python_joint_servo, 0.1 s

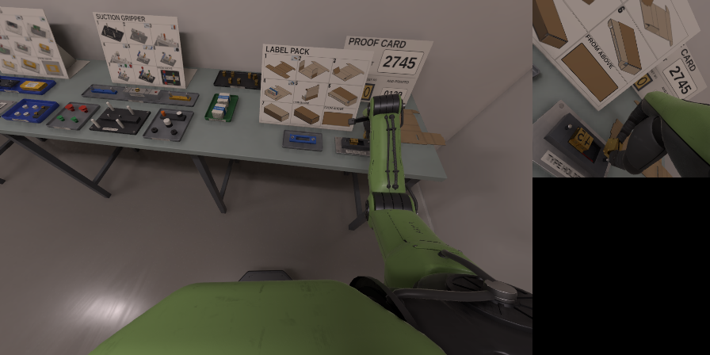R joints 37 22 74 -76 -4, 648 -405 88, -6 -33 -94, 98 -19 0, 5, tips 16 33 124, 16 62 125, 7 45 62, -10 43 56. Torso joints 743. Base. Head -1 58. Camera 119 -2 624, 53 -1 -85, -2 -100 0
arm.servo_j([0.651, 0.382, 1.298, -1.321, -0.061])
arm.gripper.move(0.005)
arm.move_thumb(0.016, 0.033, 0.124)
arm.move_index(0.016, 0.062, 0.125)
arm.move_middle(0.007, 0.045, 0.062)
arm.move_ring(-0.010, 0.043, 0.056)
torso.move(0.743)
base.move(0.000, 0.000, 0.000)
head.move(-0.021, 1.014)

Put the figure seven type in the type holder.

arm.servo_j([0.629, 0.362, 1.279, -1.279, -0.064])
arm.gripper.move(0.000)
arm.move_thumb(0.018, 0.045, 0.121)
arm.move_index(0.018, 0.049, 0.121)
